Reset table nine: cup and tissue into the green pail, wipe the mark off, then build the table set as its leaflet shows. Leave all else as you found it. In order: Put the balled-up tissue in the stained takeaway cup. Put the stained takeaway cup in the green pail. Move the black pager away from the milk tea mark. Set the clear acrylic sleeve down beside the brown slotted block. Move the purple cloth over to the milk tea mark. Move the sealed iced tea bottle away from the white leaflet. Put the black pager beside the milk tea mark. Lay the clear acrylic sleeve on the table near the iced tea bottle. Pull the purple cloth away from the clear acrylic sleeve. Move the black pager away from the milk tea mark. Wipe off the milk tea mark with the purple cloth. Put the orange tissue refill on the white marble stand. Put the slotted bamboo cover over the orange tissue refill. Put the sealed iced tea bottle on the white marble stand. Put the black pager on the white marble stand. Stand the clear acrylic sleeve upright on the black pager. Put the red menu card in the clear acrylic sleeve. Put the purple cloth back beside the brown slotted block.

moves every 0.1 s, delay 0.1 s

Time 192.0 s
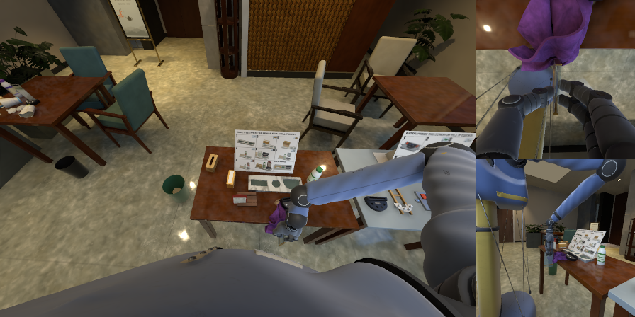C554 R560730293501600495599498489002t500488676i515512677m485513677e656598319

Re502499497
hold
hold
hold
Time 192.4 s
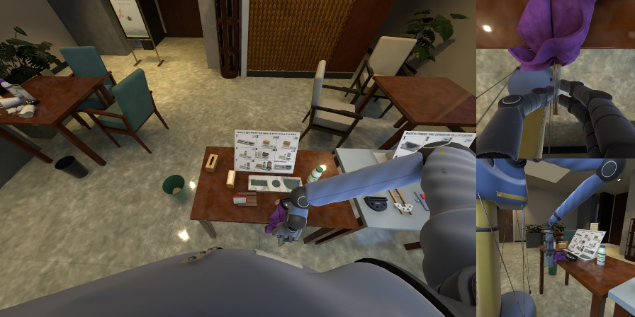C554 R560731293501600495599498489002t500488676i515512677m485513677e656598320

hold
R499499500
hold
hold
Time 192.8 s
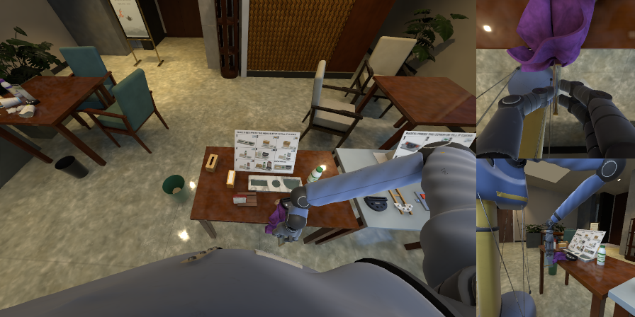C554 R560731293501600495599498489002t500488676i515512677m485513677e656598320

hold
hold
hold
hold
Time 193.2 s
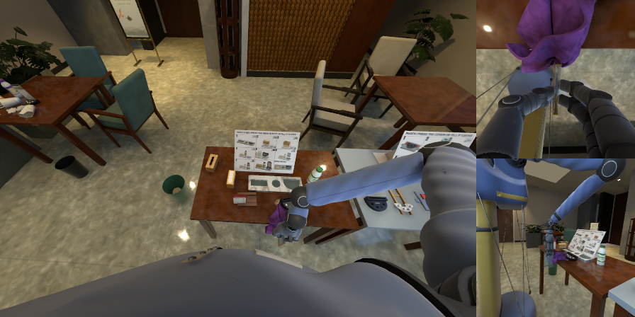C554 R560731293501600495599498489002t500488676i515512677m485513677e656598320

hold
hold
hold
R499499499500500499500
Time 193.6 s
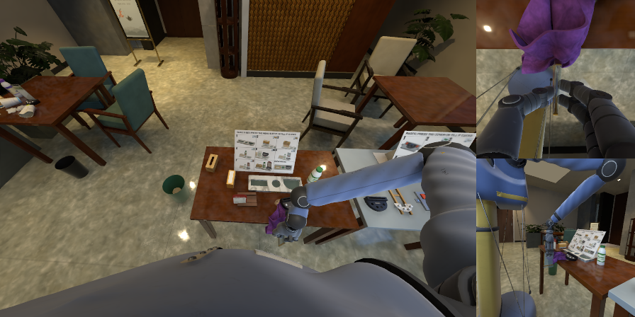C554 R560731293501600495599498489002t500488676i515512677m485513677e656598320

hold
hold
hold
hold
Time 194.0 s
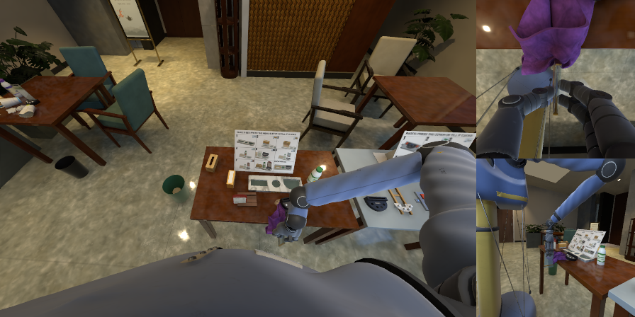C554 R560731293502600495599498489002t500488676i515512677m485513677e655598320

hold
hold
hold
hold
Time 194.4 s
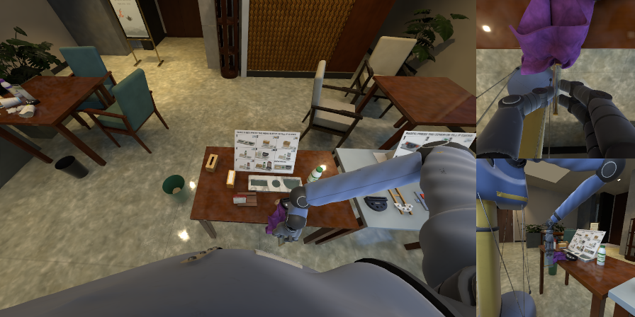C554 R560731293502600495599498489002t500488676i515512677m485513677e655598320

hold
hold
hold
hold
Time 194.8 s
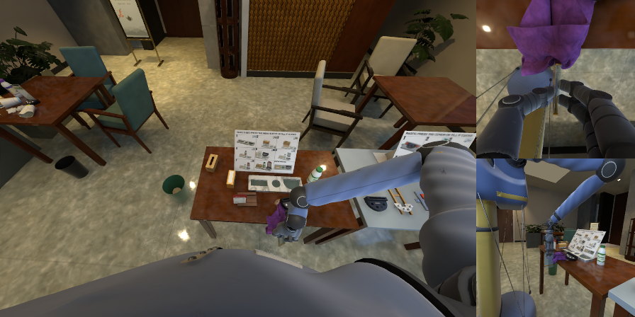C554 R560731293502600495599498489002t500488676i515512677m485513677e655598320

hold
hold
hold
hold
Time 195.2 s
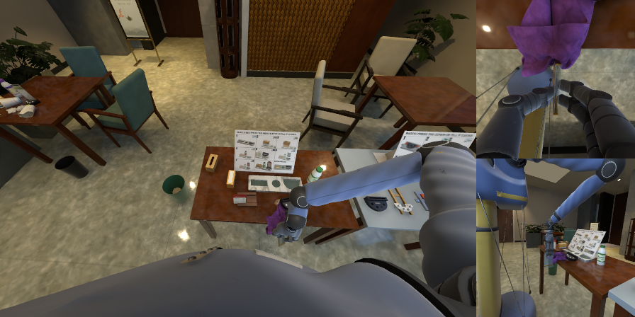C554 R560731293502600495599498489002t500488676i515512677m485513677e655598320

hold
hold
hold
hold
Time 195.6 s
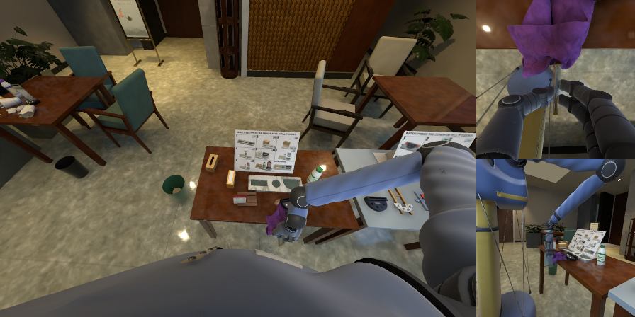C554 R560731293502600495599498489002t500488676i515512677m485513677e655598320

hold
hold
hold
hold
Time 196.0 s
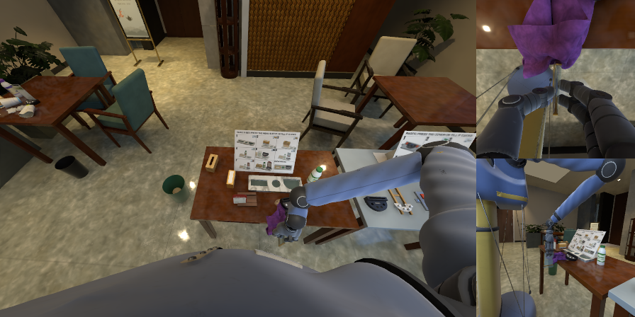C554 R560731293502600495599498489002t500488676i515512677m485513677e655598320

hold
hold
R499503499
R500508499
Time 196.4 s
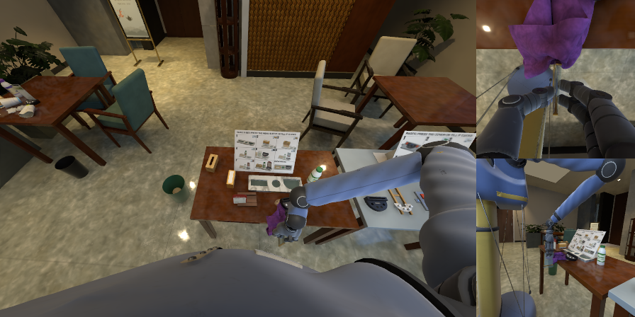C554 R560731293502600495599498489002t500488676i515512677m485513677e655598320

R500509499500499500500
R500509499
R501509499
R501509499
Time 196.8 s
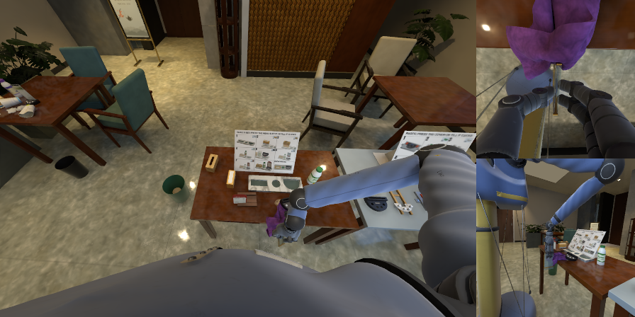C554 R560736293502600495599498490002t500488676i515512677m485513677e655600319

R500509499501499500500
R500509499
R499505500500500500500
hold
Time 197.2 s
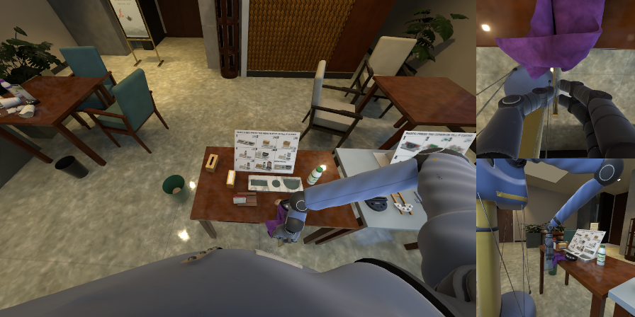C554 R561740293502600496600498491002t500488676i515512677m485513677e655603317

hold
R499499499
hold
Rt500520491m500482492
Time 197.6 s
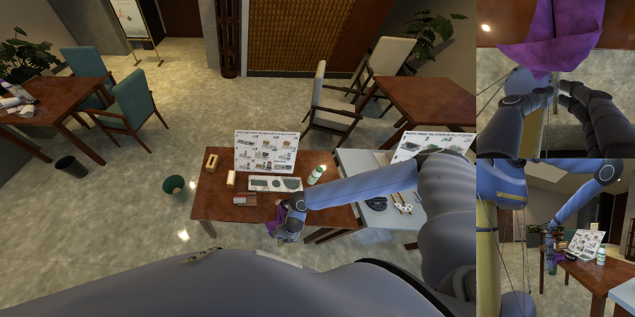C554 R561740293502600496600498491002t500488676i515512677m485513677e655603317

hold
hold
hold
hold
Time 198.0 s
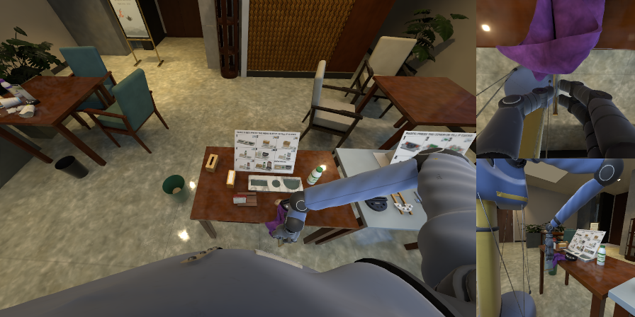C554 R561740293502600496600498491002t500488676i515512677m485513677e655603317

R499503499e506503492
R500508499e508508486
R500509498499499500500e508510485
R500509499e509509485
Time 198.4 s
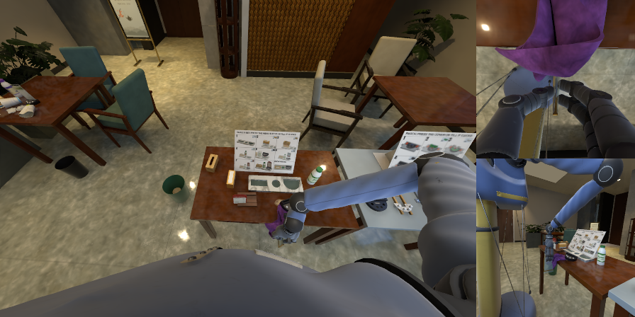C554 R561742293502600496600498491002t500488676i515513678m485513677e656605315

R500509499
R500509499
R500509499500499501500
R500508499
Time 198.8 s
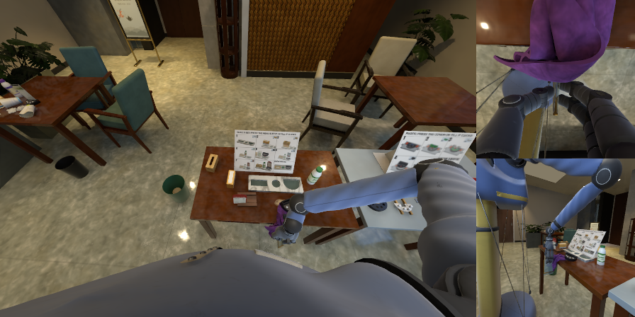C554 R561747293502600495600498492002t500488676i515513678m485513677e657609312

R500504499
hold
Rt500521489m500484493
hold
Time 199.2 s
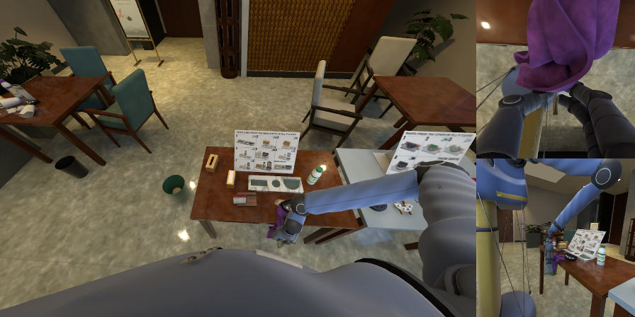C554 R562749293501600495600499492002t500488676i515513678m485513677e658610310

hold
hold
hold
hold
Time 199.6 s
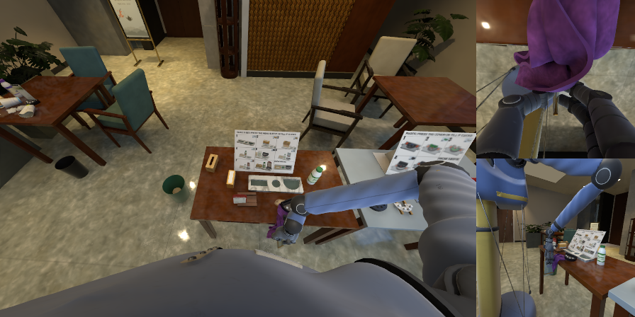C554 R562749293501600495600499492002t500488676i515513678m485513678e658610310

hold
hold
R499503499
R499508499
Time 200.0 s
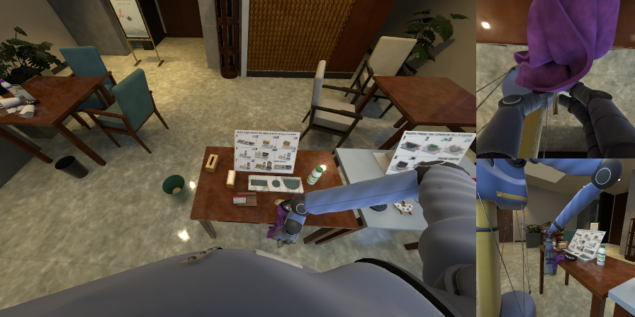C554 R562749293501600495600499492002t500488676i515513678m485513678e658610310

R500510499
R500509499
R500508499
R499508500500500499500
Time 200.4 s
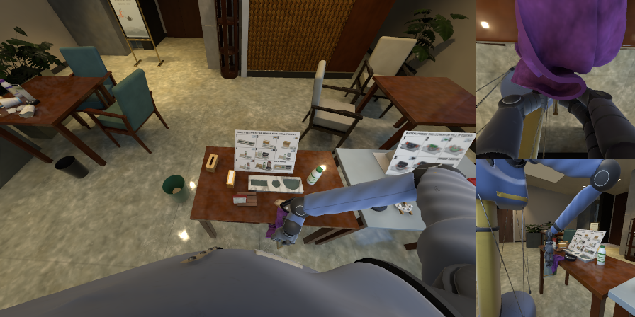C554 R562753293501600495600498492002t500488676i515513678m485513678e657612309

R500509500
R500508499
R499504498
R499500499
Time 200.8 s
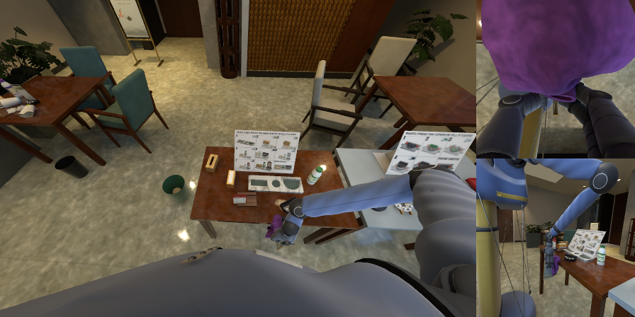C554 R562757293502600495600498492002t500488676i515513678m485513678e656614309

hold
hold
hold
hold
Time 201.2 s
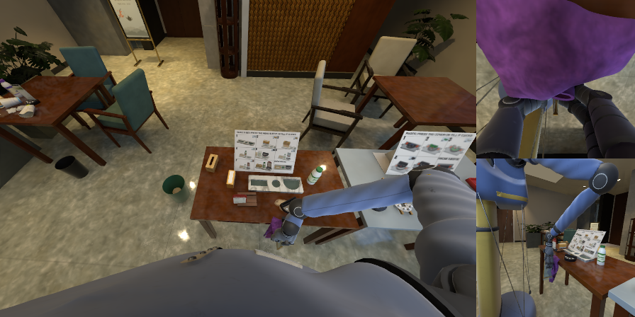C554 R562757293502600495600498492002t500488676i515513678m485513678e655615309

hold
hold
hold
hold
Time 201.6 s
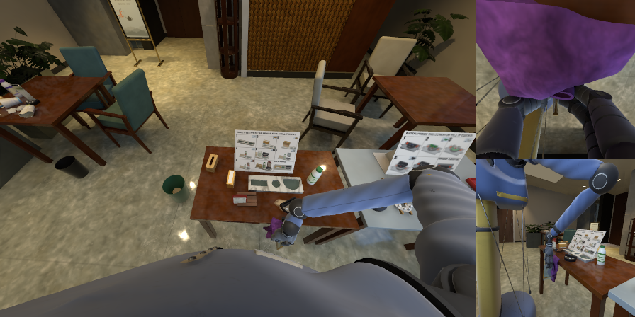C554 R562757293502600495600498492002t500488676i515513678m485513678e656615309

hold
hold
hold
hold
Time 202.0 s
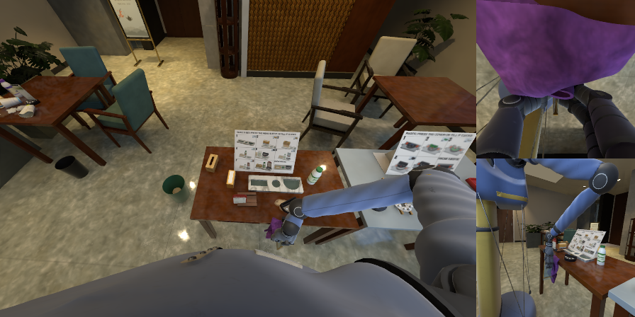C554 R562757293502600495600498492002t500488676i515513678m485513678e656615309

hold
hold
hold
hold
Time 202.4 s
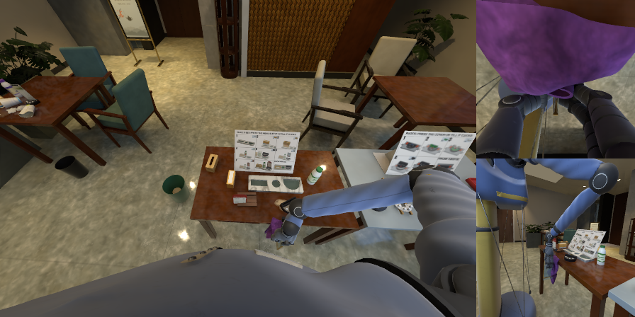C554 R562757293502600495600498492002t500488676i515513678m485513678e656615309

hold
hold
hold
hold
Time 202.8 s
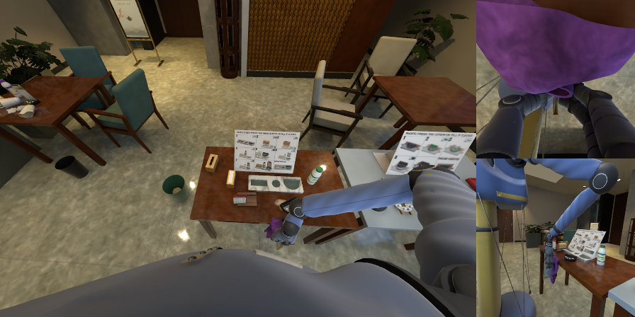C554 R562757293502600495600498492002t500488676i515513678m485513678e656615309

hold
hold
hold
hold
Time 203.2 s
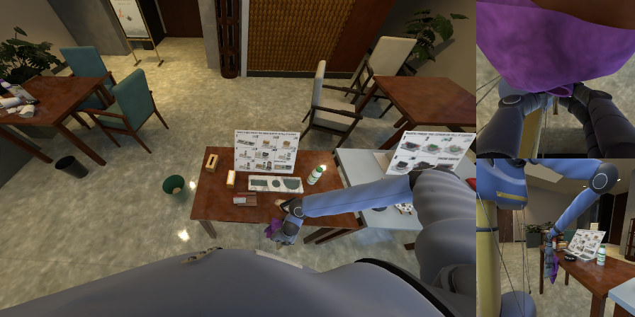C554 R562757293502600495600498492002t500488676i515513678m485513678e656615309

hold
hold
hold
hold
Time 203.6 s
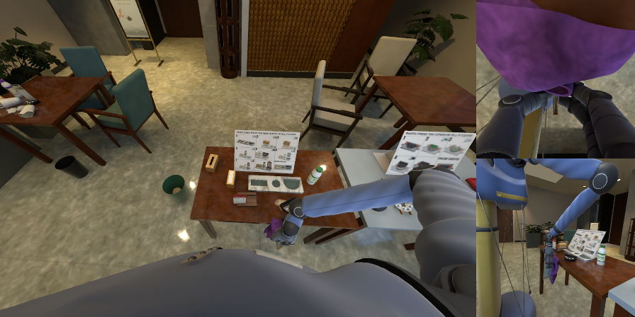C554 R562757293502600495600498492002t500488676i515513678m485513678e656615309

hold
hold
hold
hold
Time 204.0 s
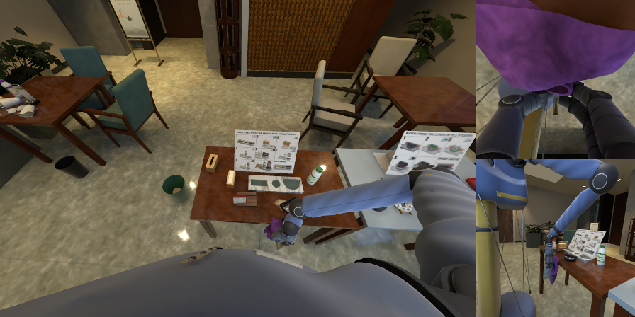C554 R562757293502600495600498492002t500488676i515513678m485513678e656615309

hold
hold
hold
hold
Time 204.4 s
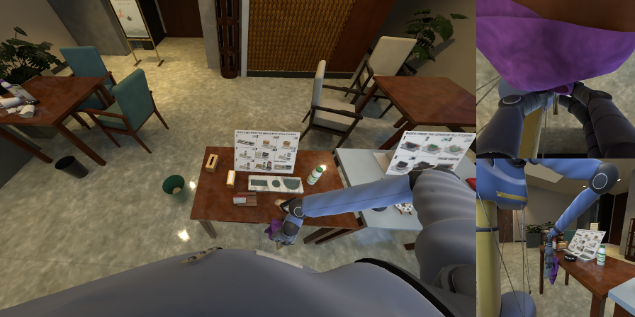C554 R562757293502600495600498492002t500488676i515513678m485513678e656615309

hold
hold
hold
hold
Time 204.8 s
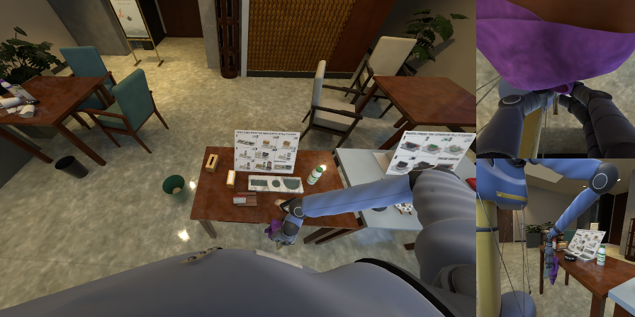C554 R562757293502600495600498492002t500488676i515513678m485513678e656615309

hold
hold
hold
hold
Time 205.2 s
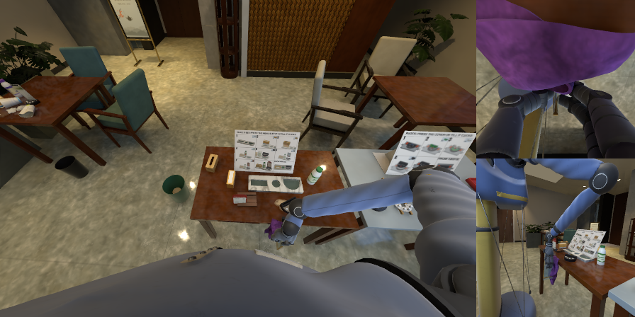C554 R562757293502600495600498492002t500488676i515513678m485513678e656615309

hold
hold
hold
hold
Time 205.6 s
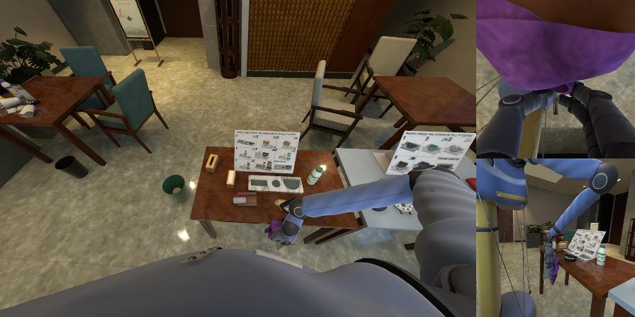C554 R562757293502600495600498492002t500488676i515513678m485513678e656615309

R499489500
R498479501
R497474501499501500500
R498474502e506484506
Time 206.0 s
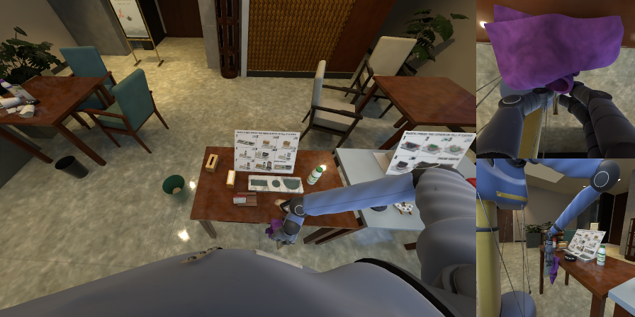C554 R562753293502600495600498492002t500488676i515513678m485513678e656613309

R498474502499501500500e505484506
R497474502e505485505
R497474502499500500500e505485504
R497474502499500500500e504485505
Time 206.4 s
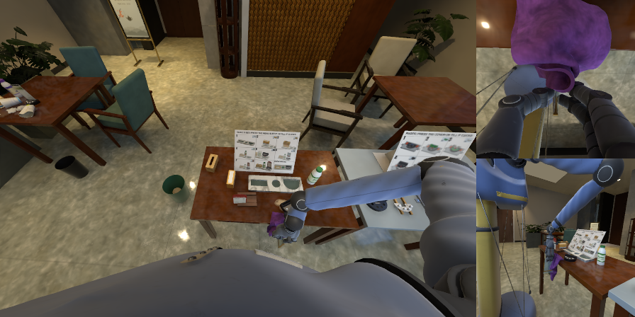C554 R562742294501600494600498491002t500488676i515513678m485513678e658606312

R497474502498501500500
R497473502498502500500
R497471504498502500500
R497471504497502500500
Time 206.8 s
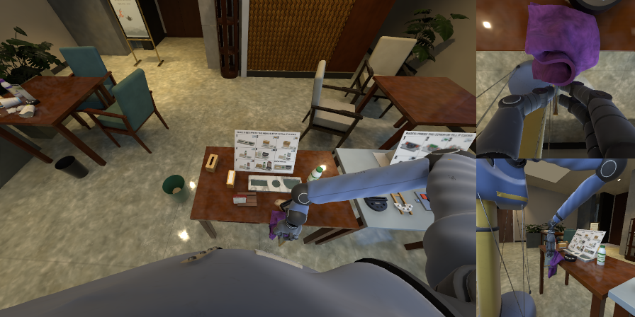C554 R561730295500600491599499489002t500488676i515513678m485513678e659600314

R496470504497502500500
R496470504497502500500
R496471503497502500500e500480508
R496471503497502500500
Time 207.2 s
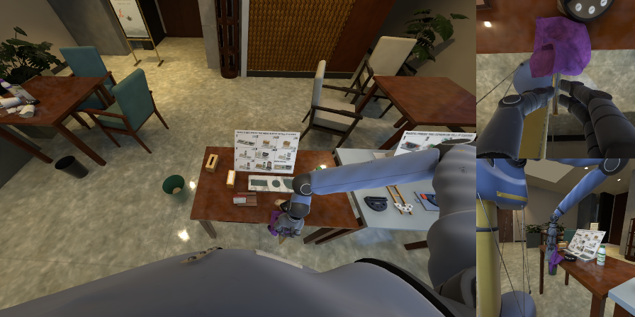C554 R560717297499599487599499486002t500488676i515513678m485513678e660593317

R496470504497502500500
R496471504497502500500
R496474503497502500500
R497479502
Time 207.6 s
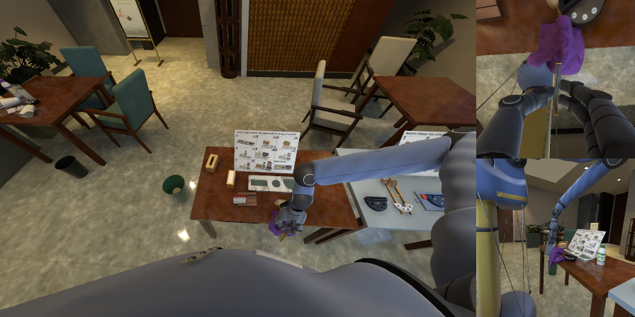C554 R558705298498599483599499483002t500488676i515513678m485513678e660585321

R498487501
hold
hold
hold
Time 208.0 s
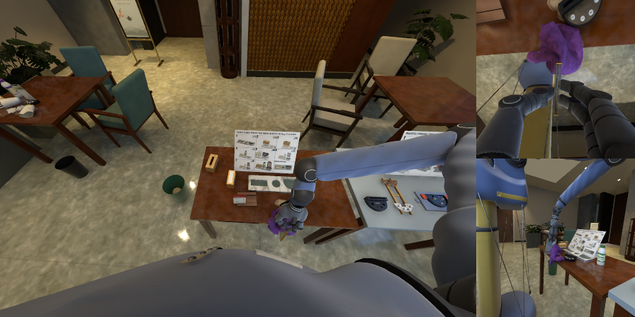C554 R558700299498598482598499482002t500488676i515513678m485513678e660581322

hold
hold
hold
hold
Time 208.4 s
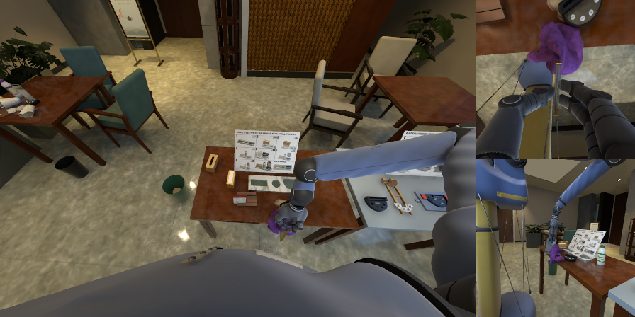C554 R558700299498598482598499482002t500488676i515513678m485513678e660581322

hold
hold
R496489503500505499500
R493479506500510498500e500484506
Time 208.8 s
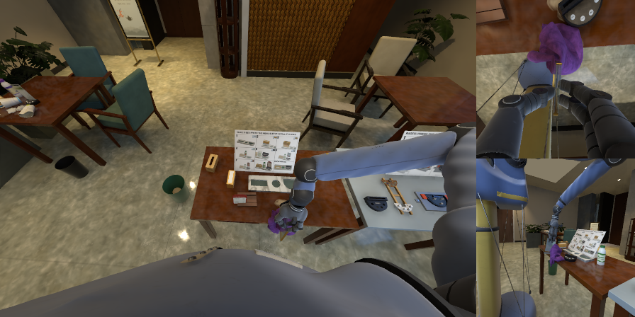C554 R558700299498598482598499482002t500488676i515513678m485513678e660581322

R491473508500512498500
R491472509500512498500
R491472511501513497500e494467515
R491472512501514497500e491462517
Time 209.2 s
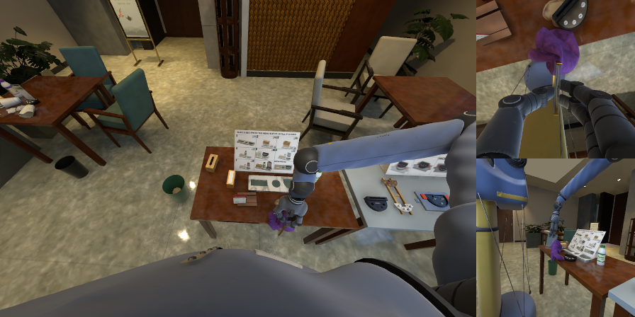C554 R555690303498598483594496466002t500488676i515513678m485513678e659574326

R490476516499517497500e495471510
R491481519497519497500
R492485523496522496500
R493490526496524496500
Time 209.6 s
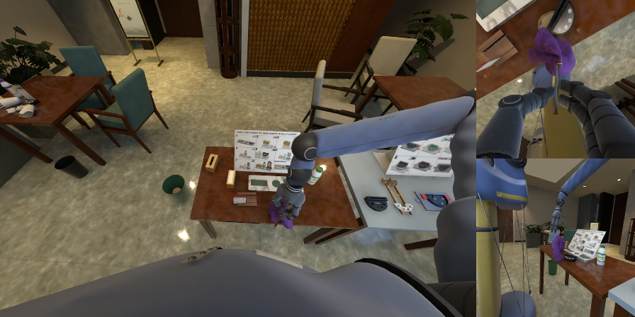C554 R552679311497598482580491440002t500488676i515513678m485513678e655561332

R492493529496525496500
R492493529496525496500e498492502
R492493529496525496500
R492493529496525496500
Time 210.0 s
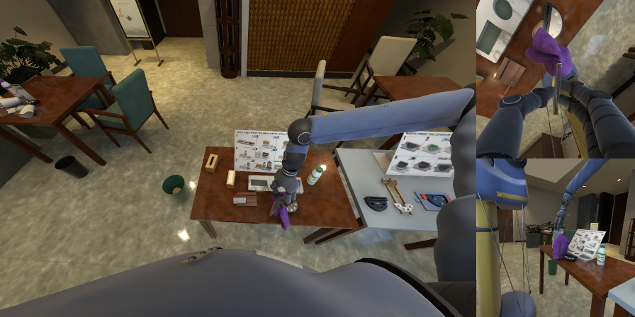C554 R549677322496597477555483418002t500488676i515513678m485513678e652558334

R493494528496524496500
R493493528496524496500e495487506
R493493529496525496500
R493493529496525496500e496486504
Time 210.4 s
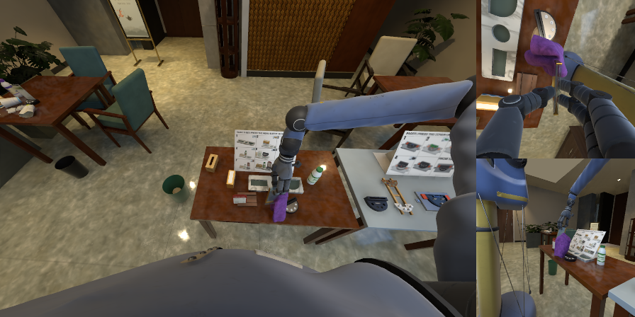C554 R546674336492596472515473405002t500488676i515513678m485513678e650554336

R493494527496524496500
R494493526497522496500
R495495520497518497500
R496496514498513498500
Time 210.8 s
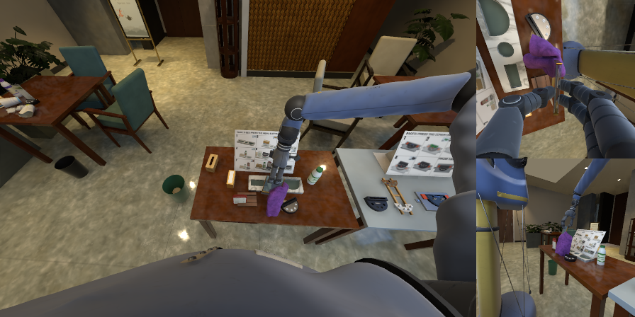C554 R543672347487595470483468407002t500488676i515513678m485513678e648551338

R497497507
R498498501500502499500
hold
hold
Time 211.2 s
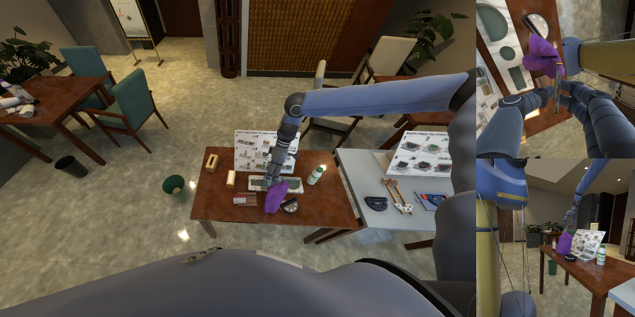C554 R542671351485594470471467410002t500488676i515513678m485513678e648552338

hold
hold
hold
R499498499
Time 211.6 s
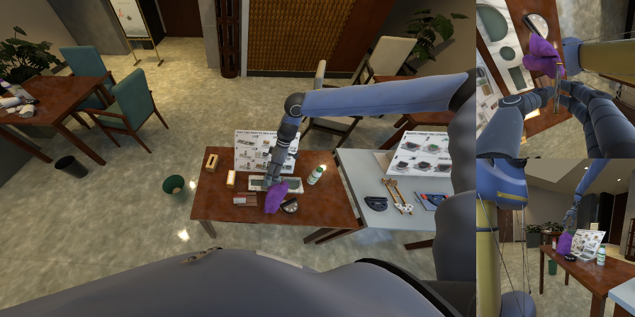C554 R542671351486594470471467410002t500488676i515513678m485513678e648552338

hold
hold
R500497498500501500500
R508491496502505499500
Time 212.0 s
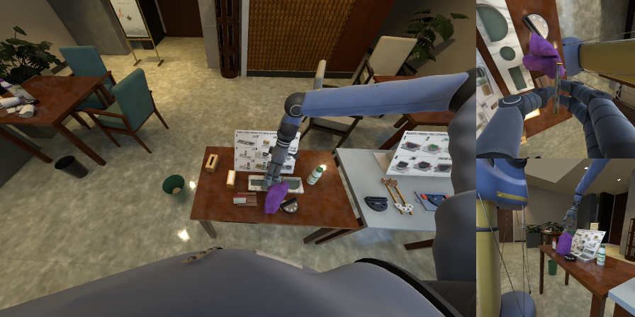C554 R542671351486594470471467410002t500488676i515513678m485513678e648552338

R517484495504510498500
R524479493505513497500
R527477492505515496500
R528476492506517496500e531485466
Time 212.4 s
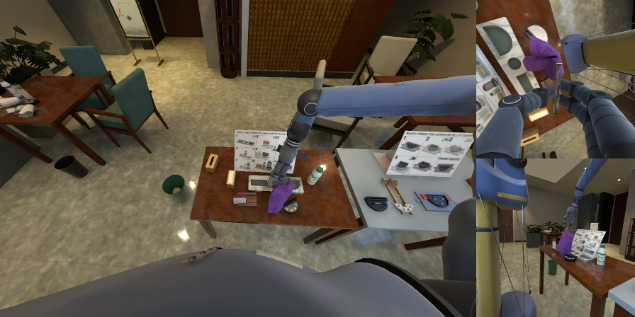C554 R550666350484596477459472413002t500488676i515513678m485513678e657549330

R528477493506517496500e530485465
R529481493505517496500e527491465
R532486494505519495500e525495465
R534491494504520493500e521496470
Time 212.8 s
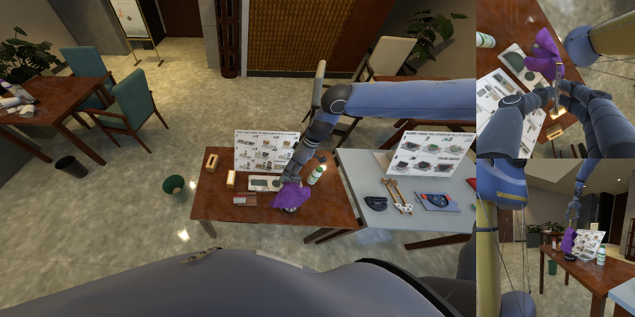C554 R564656347486599491433484427002t500488676i515513678m485513678e670543316

R535496495503520492500e517496475
R535499496503520493500e513486477
R535500496503520493500e512485478
R535500496503520492500e510494481
